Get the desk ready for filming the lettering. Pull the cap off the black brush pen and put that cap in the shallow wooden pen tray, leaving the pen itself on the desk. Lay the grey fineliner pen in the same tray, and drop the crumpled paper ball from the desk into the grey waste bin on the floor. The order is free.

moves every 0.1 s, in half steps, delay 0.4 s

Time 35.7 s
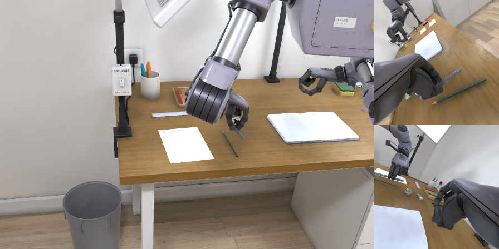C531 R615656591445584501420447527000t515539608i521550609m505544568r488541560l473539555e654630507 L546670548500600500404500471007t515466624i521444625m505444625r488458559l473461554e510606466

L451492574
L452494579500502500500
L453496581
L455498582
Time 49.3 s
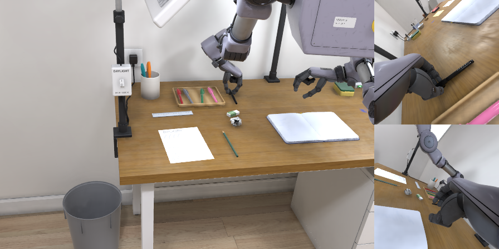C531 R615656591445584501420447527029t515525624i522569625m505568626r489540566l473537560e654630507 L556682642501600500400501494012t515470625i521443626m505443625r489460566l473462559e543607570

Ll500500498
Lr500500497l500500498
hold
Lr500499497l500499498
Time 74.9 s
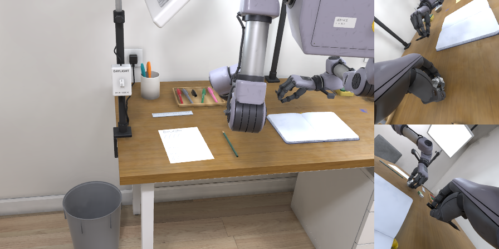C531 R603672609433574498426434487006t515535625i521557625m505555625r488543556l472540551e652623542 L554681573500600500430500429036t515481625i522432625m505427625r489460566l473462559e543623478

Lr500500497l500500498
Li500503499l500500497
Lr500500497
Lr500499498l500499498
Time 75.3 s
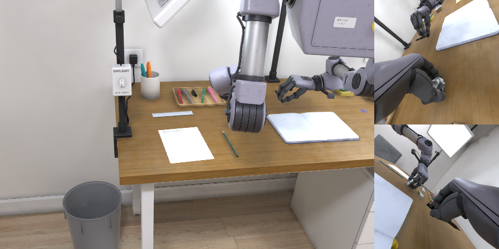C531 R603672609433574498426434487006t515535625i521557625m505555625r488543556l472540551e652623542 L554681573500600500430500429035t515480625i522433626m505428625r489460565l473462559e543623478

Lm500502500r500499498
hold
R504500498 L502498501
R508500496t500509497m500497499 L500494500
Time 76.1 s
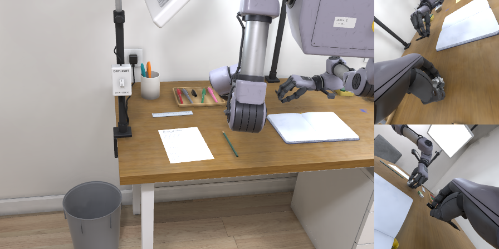C531 R604672608433574498426434487006t515536625i521557625m505555625r488543556l472540551e653623542 L554680573500600500430500429032t515479624i522433625m505429625r488459561l473461555e544623479

R538498485498512480500 L492472501500494500500
R541500485498512480500 L489472501499492502500
R545500483499512476500 L486470504499492502500
R547500482499514473500 L481470505500490500500
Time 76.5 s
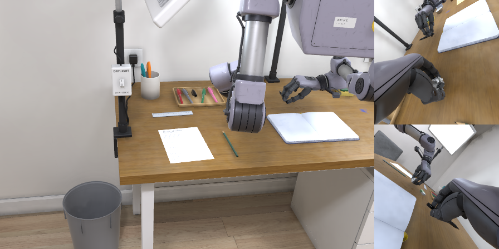C531 R610672606440580500420440491006t515536625i521557625m505556625r488543556l472540551e654625535 L553676573500600500430500428032t515479624i522434625m505429625r488459561l473461555e542623478

R544500482498514472500 L476472503500488500500
R544500482498516472500 L472474502500488500500
R545498483498516472500 L471476507502486501500
R543498484498516472500 L469480506502486501500
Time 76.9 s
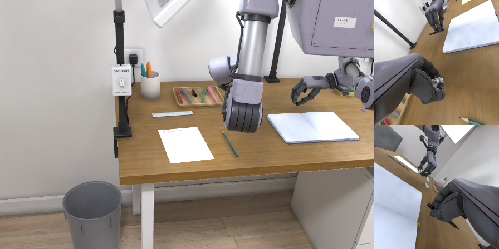C531 R620672603455589505411455499006t515536625i521557625m505556625r488543556l472540551e656628526 L550670574500600500435499424032t515479624i522434625m505429625r488459561l473461555e539622477

R541500485496514473500 L469484506500486500500
R537500487498514475500 L468488504500486500500
R533500489499512476500 L469492506500488500500
R530500489498512477500 L473494504500488500500
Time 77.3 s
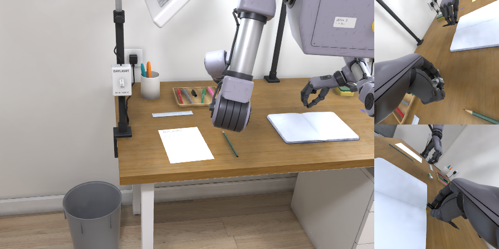C531 R630672600475596507404474511006t515536625i521557625m505556625r488543556l472540551e656629518 L544665575499600500443499418032t515478624i522434625m505429625r488459561l473461555e530620476

R523500491498510480500 L478494505500490500500
R518500494499508483500 L483494504503492500500
R510500498499504489500 L487496503502494501500
R503500500500502494500 L490500502500496500500
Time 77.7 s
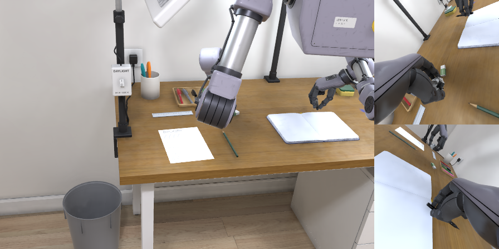C531 R638672597492599507403491521006t515536625i521557625m505556625r488543556l472540551e653630513 L538663576500600499451499413032t515478624i522434625m505429625r488459561l473461555e520617475

R500498500500502497500 L497500503500498500500t502496500m500502500
L499500502
hold
hold
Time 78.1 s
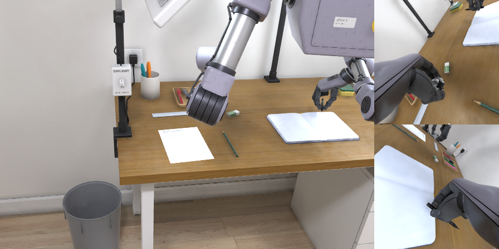C531 R641672596501600507403499524006t515536625i521557625m505556625r488543556l472540551e650629512 L535662576500600500455500411032t515478624i522434625m505429625r488459561l473461555e516615475

B499501500
Lt499496499m500501499 B495505503
B487513509
R497502497 B477523516
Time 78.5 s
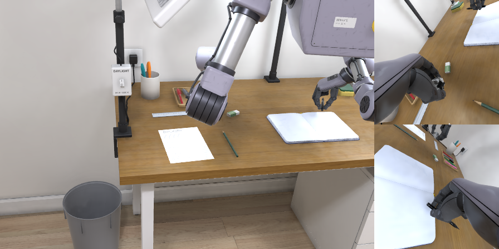C531 R641672596501600507403499525006t515536625i521557625m505556625r488543556l472540551e649629512 L535662577500600500455500411031t516478625i522434625m505430625r488459561l473461555e516615475

B468532522
B460539527
B456543530
B453545532
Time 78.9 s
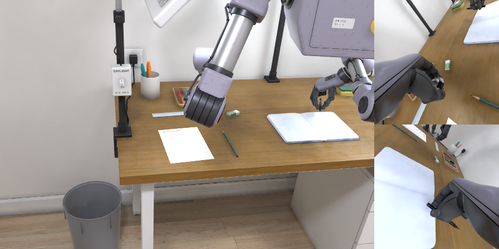C531 R634672593501600507403499523006t515536625i521557625m505556625r488543556l472540551e644629509 L529662571500600500457500410031t515478624i522434625m505430625r488459561l473461555e512615468

B453545532
B454543531
B460538527
B466533523
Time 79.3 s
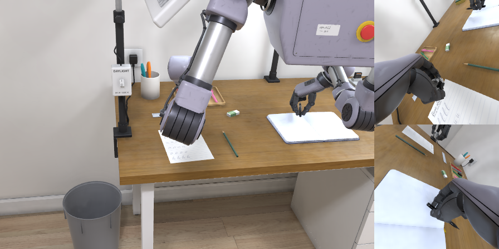C531 R608672577500600507401499514006t515536625i521557625m505556625r488543556l472540551e626629495 L505662546500600500465500406031t515478624i522434625m505430625r488459561l473461555e497615444

B475525517
B484516511
B493507505
hold
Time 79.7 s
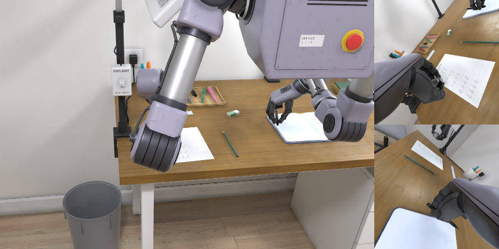C531 R585672559500600507400499506006t515536625i521557625m505556625r488543556l472540551e609629479 L484662520500600500473500404031t515478624i522434625m505430625r488459561l473461555e485615418

hold
hold
hold
hold
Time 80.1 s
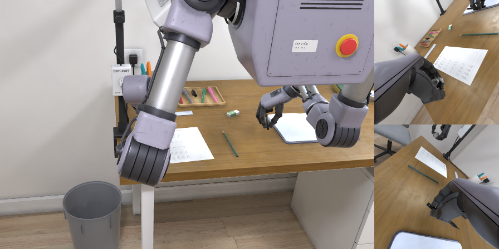C531 R579672555500600507400500504006t515536625i521557625m505556625r488543556l472540551e605629475 L480662514500600500475500403031t515478624i522434625m505430625r488459561l473461555e482615411

hold
R500502500
R500504500
R500508500
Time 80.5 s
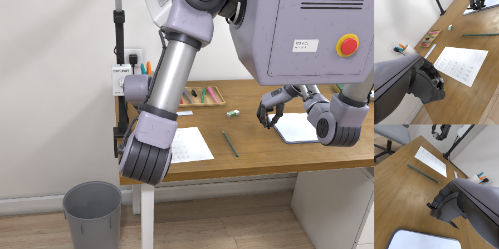C531 R580672556500600507400499504006t515536625i521557625m505556625r488543556l472540551e605629475 L480662515500600500475500403031t515478624i522434625m505430625r488459561l473461555e482615411

R500512500
R498516499498500499500
R498518499
R497518500
R499518502499500502500m500495498
